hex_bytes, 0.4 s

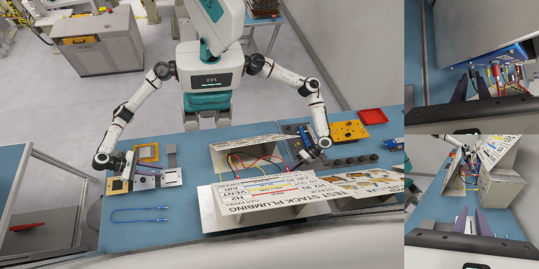R -213 862 251, 85 53 -1, -1 0 -100, 23. L 440 1001 275, -66 61 -44, -64 -76 -10, 24. Base. Camera 1060, -1 89 46, 100 1 0

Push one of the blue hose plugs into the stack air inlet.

800800800800800800D13817806803800800800CFE800800800
